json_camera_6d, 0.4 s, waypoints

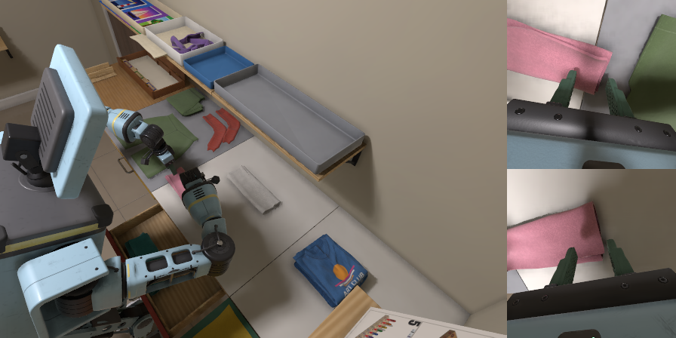R -217 141 1207, 1 50 86, 64 66 -39, 48. L -374 1 1320, 16 65 75, -64 -51 58, 47. Base. Camera 1831, 3 -66 -75
{"right": {"position": [-0.217, 0.141, 1.207], "rotation": [0.765, -0.558, 0.321, 0.644, 0.658, -0.390], "gripper": 0.048}, "left": {"position": [-0.374, 0.001, 1.320], "rotation": [-0.754, 0.567, -0.332, -0.638, -0.509, 0.578], "gripper": 0.047}, "base": [0.000, 0.000, 0.000]}

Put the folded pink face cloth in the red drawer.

{"right": {"position": [-0.212, 0.135, 1.215], "rotation": [0.763, -0.569, 0.306, 0.646, 0.657, -0.388], "gripper": 0.048}, "left": {"position": [-0.369, -0.004, 1.328], "rotation": [-0.752, 0.578, -0.316, -0.636, -0.512, 0.578], "gripper": 0.047}, "base": [0.000, 0.000, 0.000]}
